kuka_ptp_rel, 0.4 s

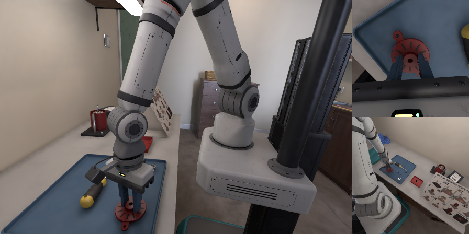R joints -49 33 128 0 20 -28, 326 308 809, 0 0 -100, 98 -22 0, 29. Torso joints 484. Base. Camera 156 613 1164, 19 -93 -31, -97 -22 6

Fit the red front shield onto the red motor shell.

PTP_REL {A1 -0.06, A2 -3.89, A3 0.15, A4 0.03, A5 3.74, A6 0.03}
GRIP(0.0)
